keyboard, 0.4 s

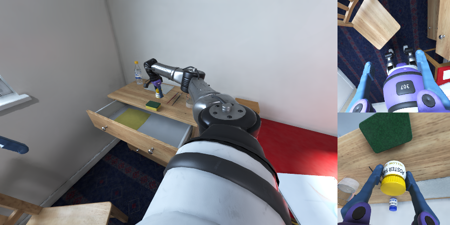R -69 401 741, 18 98 11, -50 0 87, 51. L -360 218 100, 0 100 0, 46 0 89, 100. Camera 1330, 0 61 79, 100 0 0

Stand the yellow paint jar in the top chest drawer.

R> r12 s60 e15 x10
